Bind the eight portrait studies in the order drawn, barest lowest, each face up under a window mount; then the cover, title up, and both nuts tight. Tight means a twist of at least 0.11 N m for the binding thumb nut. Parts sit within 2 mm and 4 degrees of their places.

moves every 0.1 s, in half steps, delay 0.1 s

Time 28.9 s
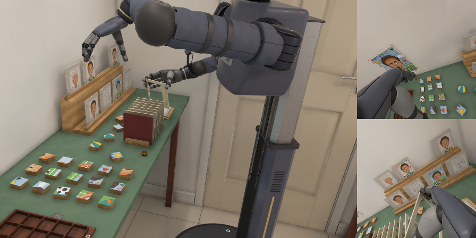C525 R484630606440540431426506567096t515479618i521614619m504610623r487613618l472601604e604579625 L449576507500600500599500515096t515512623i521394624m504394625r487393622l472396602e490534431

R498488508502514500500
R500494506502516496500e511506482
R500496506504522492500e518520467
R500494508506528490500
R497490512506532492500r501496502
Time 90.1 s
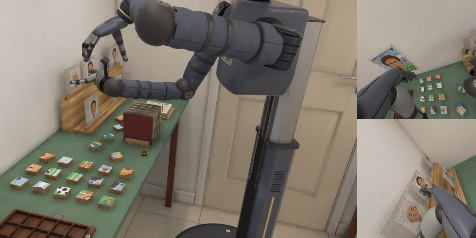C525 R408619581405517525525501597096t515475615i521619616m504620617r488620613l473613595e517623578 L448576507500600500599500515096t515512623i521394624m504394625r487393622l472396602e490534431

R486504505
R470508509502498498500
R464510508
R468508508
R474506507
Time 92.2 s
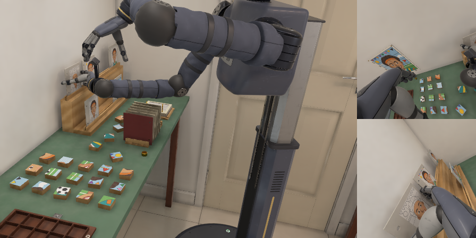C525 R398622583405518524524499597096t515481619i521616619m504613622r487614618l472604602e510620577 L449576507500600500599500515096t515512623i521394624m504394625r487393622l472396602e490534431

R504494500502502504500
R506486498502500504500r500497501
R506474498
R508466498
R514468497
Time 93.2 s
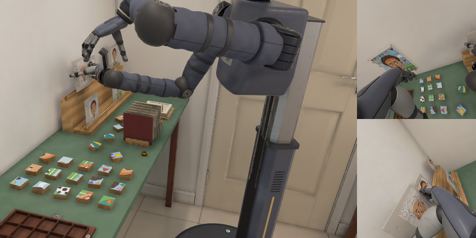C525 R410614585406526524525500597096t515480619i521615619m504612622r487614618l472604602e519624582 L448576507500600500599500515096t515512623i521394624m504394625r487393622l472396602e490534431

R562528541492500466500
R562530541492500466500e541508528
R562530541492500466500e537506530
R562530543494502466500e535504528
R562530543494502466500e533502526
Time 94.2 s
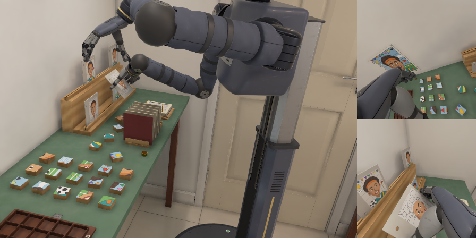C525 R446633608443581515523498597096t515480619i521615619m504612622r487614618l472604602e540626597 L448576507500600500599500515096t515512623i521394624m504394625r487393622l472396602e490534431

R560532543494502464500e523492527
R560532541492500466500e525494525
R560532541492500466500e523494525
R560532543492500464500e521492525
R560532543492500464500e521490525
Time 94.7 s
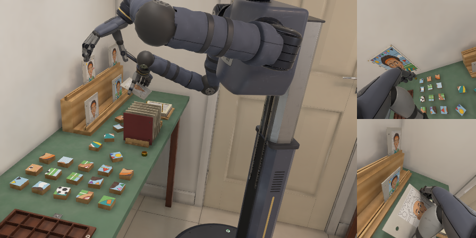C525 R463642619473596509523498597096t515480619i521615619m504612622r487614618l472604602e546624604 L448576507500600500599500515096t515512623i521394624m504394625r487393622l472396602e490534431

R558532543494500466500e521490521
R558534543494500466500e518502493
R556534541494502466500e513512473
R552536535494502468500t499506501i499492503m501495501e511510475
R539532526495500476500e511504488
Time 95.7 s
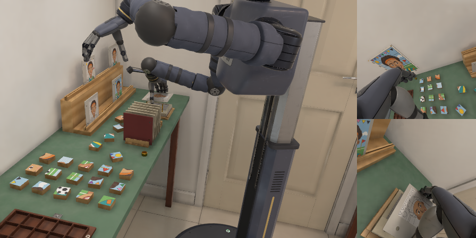C525 R485657634514599499522497597096t515481619i521615619m504612622r487614618l472604602e552624602 L448576507500600500599500515096t515512623i521394624m504394625r487393622l472396602e490534431

hold
R498506498502498506500
R498510498503498514500
R500512498502498510500
R500512500
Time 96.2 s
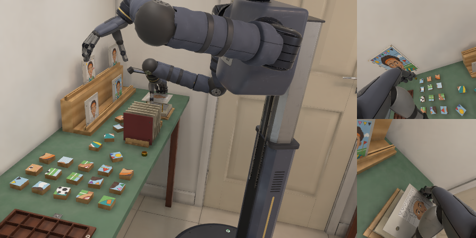C525 R485659633508600501522497598096t515481619i521615619m504612622r487614618l472604602e555625600 L448576507500600500599500515096t515512623i521394624m504394625r487393622l472396602e490534431

R500516500
R500516500
hold
R500502500500500502500
hold
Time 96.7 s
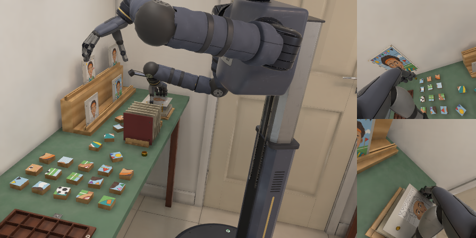C525 R485662633508600501521498598096t515481619i521615619m504612622r487614618l472604602e556625600 L448576507500600500599500515096t515512623i521394624m504394625r487393622l472396602e490534431

hold
R500508500
R500518500t498505501i501492503m499495501
R502524498
R500522498t497504501i500494502m500496501r500498501
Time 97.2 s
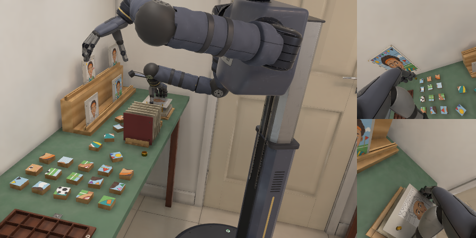C525 R485664633507600501521498598096t515480618i521615619m504612622r487614618l472604602e556625599 L448576507500600500599500515096t515512623i521394624m504394625r487393622l472396602e490534431

R500512500t499501501i500498501m501499501r500499500
Rt500499500i499501500m501501500r500501499
Rt501498499i500502498m500502498r500502498l500502499
Rt504497498i500503498m500503497r500504498l500504497
Rt500496498i500504497m500504497r500505497
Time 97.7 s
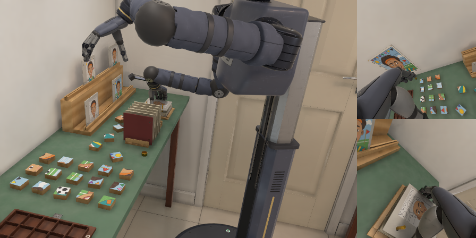C525 R485667633507600501521498598096t515478618i521617618m504614621r487615617l472605602e556625598 L448576507500600500599500515096t515512623i521394624m504394625r487393622l472396602e490534431

Rt498495497i500504497m500507495r500506496l500511492
Rt498497498i500502498
hold
hold
Rl499504497
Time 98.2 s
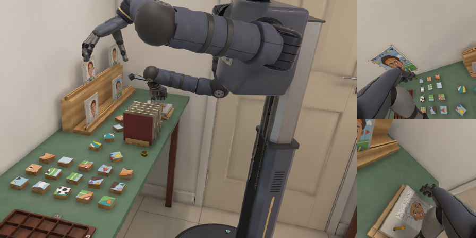C525 R485667633507600501521498598096t515473615i521621615m504621616r487622612l473614595e556625598 L448576507500600500599500515096t515512623i521394624m504394625r487393622l472396602e490534431

hold
Rr500499500
hold
hold
R500476500
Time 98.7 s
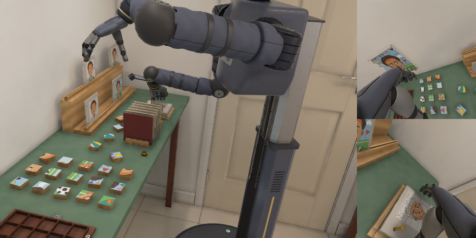C525 R485667633507600501521498598096t515473615i521621615m504621616r487621612l472618592e556625598 L448576507500600500599500515096t515512623i521394624m504394625r487393622l472396602e490534431

R500452498t500499499r500501500
R500442496500500504500
R502444492502498510500t500498499i500501499m500501499r500502499l500501499e510496510
R505462486503496520500
R505482478503494528500
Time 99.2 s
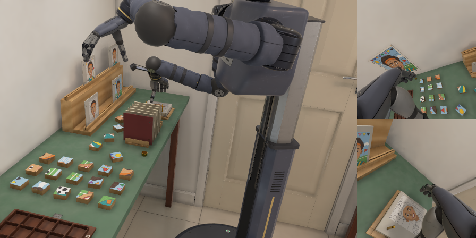C525 R485654632498600502520498598096t515471614i521621614m504622615r487623612l471618591e559625600 L448576507500600500599500515096t515512623i521394624m504394625r487393622l472396602e490534431

R505496474502492532500
R505498474502492534500
R505498474504492536500e575482490
R503498474504492536500e578472508
R503500472502492536500e573466514
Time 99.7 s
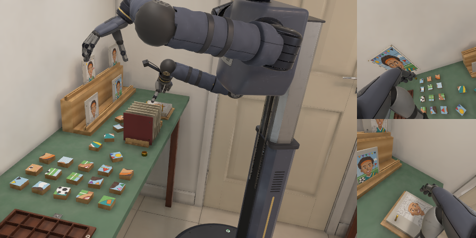C525 R485653625467594504512500599096t515471613i521622614m504622615r487623611l471619591e578621596 L448576507500600500599500515096t515512623i521394624m504394625r487393622l472396602e490534431

R503500472502492536500e570466511
R505500474502492536500e564468499
R503498474504492536500e558468495
R503496472504492536500e552466502
R503498474502492536500e546466506
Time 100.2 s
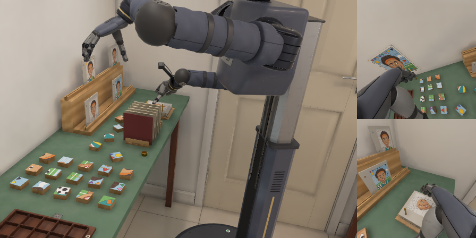C525 R484651617437578503504500600096t515471613i521622614m504622615r487623611l471619591e594612597 L448576507500600500599500515096t515512623i521394624m504394625r487393622l472396602e490534431

R501498474500488534500e540468508
R501498474500486532500e534474498
R501496474499480524500
R499496476495474518500
R499494478493468512500e523470519
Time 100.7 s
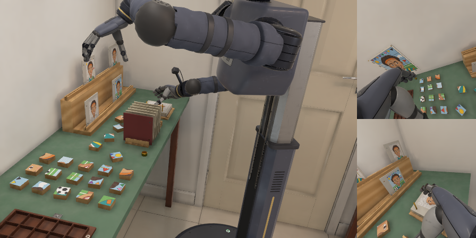C525 R484650609420559489488501599096t515471613i521622614m504622615r487623611l471619591e603605598 L449576507500600500599500515096t515512623i521394624m504394625r487393622l472396602e490534431

R499494480494466510500e517468531
R497496480494464510500e510468539
R495498480494464508500e507476528
R497498480494464508500e503482520
R497496480494466508500e499484524
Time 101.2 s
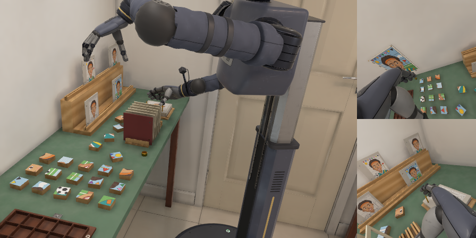C525 R483649603424551459455504589096t515471613i521622614m504622615r487623611l471619591e605598606 L448576507500600500599500515096t515512623i521394624m504394625r487393622l472396602e490534431

R495500480492466508500
R493502480494464508500
R493504480494464508500
R493504478494466508500
R493506478494466508500
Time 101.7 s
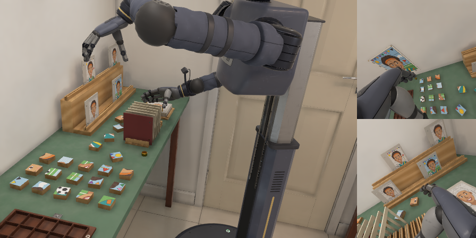C525 R482649596439542433428505569096t515471613i521622614m504622615r487623611l471619591e601596614 L448576507500600500599500515096t515512623i521394624m504394625r487393622l472396602e490534431

R493506478494464508500
R493508480494464508500
R493510480494466508500e463516518
R491510478494466508500e459520516
R491510478494466508500e455518520
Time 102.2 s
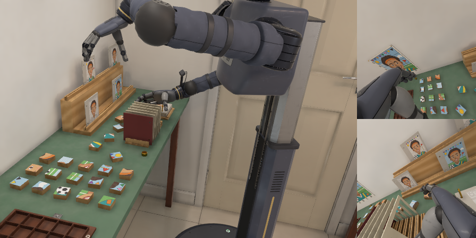C525 R481651589462534414409503542096t515471613i521622614m504622615r487623611l471619591e592600619 L448576507500600500599500515096t515512623i521394624m504394625r487393622l472396602e490534431

R493508480494470506500e457514520
R495506486496476504500
R496504492498486502500
hold
hold
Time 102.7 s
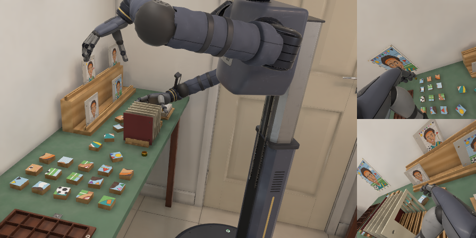C525 R480653585477530407403501524096t515471613i521622614m504622615r487623611l471619591e584602623 L448576507500600500599500515096t515512623i521394624m504394625r487393622l472396602e490534431

hold
R497508486500502502500
R493514470
R494514464
R494510468
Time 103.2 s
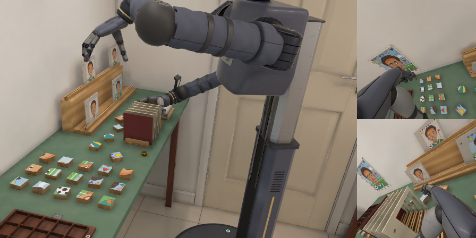C525 R479655580476529407403500525096t515471613i521622614m504622615r487623611l471619591e584605620 L448576507500600500599500515096t515512623i521394624m504394625r487393622l472396602e490534431

R495508474
R497504480
R499500488
R498500496
hold
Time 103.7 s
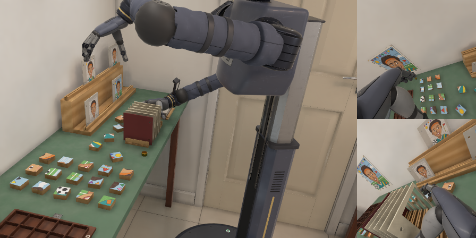C525 R478656575476529408403500525096t515471613i521622614m504622615r487623611l471619591e583607619 L448576507500600500599500515096t515512623i521394624m504394625r487393622l472396602e490534431

Rt500505503i500496503m500496503r500495503l500497503
Rr500494504l500496504
Ri500496504m500496504l500496504
Rt500498498i500495503m500496503r500496503l500495504
Ri500494504m500495503r500496503l500495504
Ri500498501m500494503r500495503l500495504
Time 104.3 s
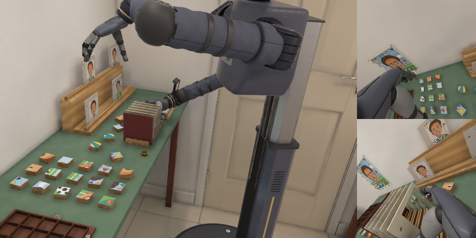C525 R478656576476529408403500525096t515474615i521616618m504616620r487616616l471612596e583607619 L449576507500600500599500515096t515512623i521394624m504394625r487393622l472396602e490534431

Rm500495503r500495503l500495504
Rm500496503r500495503
Rm500495503r501500500l501493504
Rt501502501i500497501m500499500r500498500l500498501
Rt501506503i500495502r500497501
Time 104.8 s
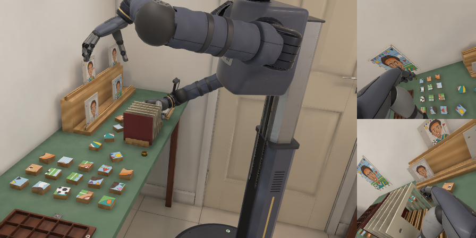C525 R478656576476529408403500525096t515474614i521615619m504610624r488613618l472603603e583607619 L448576507500600500599500515096t515512623i521394624m504394625r487393622l472396602e490534431

R502500500t501509504i500494502m500498499r500498501l500502499
R502496504496500502500i500494502m500497500r500497501
R502492506494500502500t499506503i500493504m500494502r500495501l500499501
R502480504
R502468504t497504501i500492503r500497501
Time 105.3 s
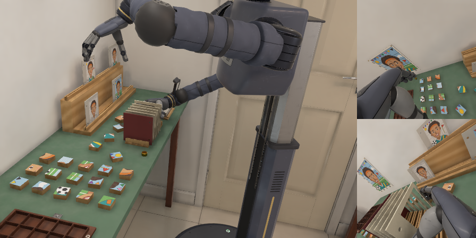C525 R478654576476527407403500525096t516478618i521615620m504610623r487612619l472605602e583606619 L448576507500600500599500515096t515512623i521394624m504394625r487393622l472396602e490534431

R502466510e511482513
R505470520500502500500
R509472528502508498500
R510474537502514496500t497503501r500496501
R510478533504522494500
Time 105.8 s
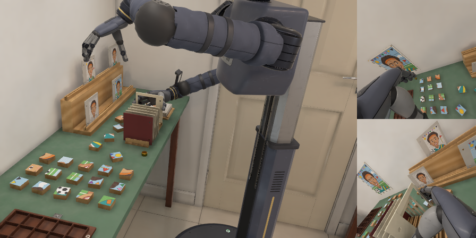C525 R480645583471528409405501531096t515479618i521614619m504610624r487612618l472604602e588600622 L448576507500600500599500515096t515512623i521394624m504394625r487393622l472396602e490534431

R509482526506530494500
R507484522506534492500
R507484522506534492500
R507486522506534492500
R507488522506536492500
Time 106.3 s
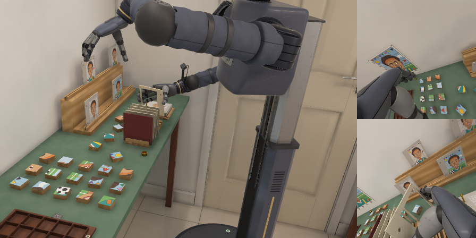C525 R481641590447537423419504558096t515479618i521613619m504610624r487612618l472604602e599593619 L449576507500600500599500515096t515512623i521394624m504394625r487393622l472396602e490534431

R507488520506536492500
R505488520506534492500
R505488520506534492500
R505490520506534490500
R505492520506534490500
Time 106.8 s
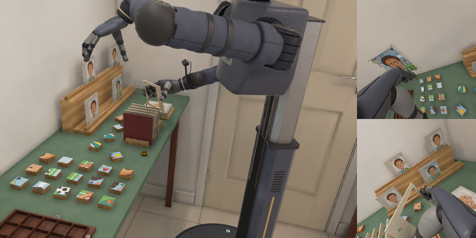C525 R482639597429546447443505582096t515479618i521613619m504610624r487612618l472604602e605591615 L449576507500600500599500515096t515512623i521394624m504394625r487393622l472396602e490534431

R505494518506534492500
R505494518506534492500t498503501i500493503r501495502
R503496520506534492500
R503498520506534492500
R503498520506534490500
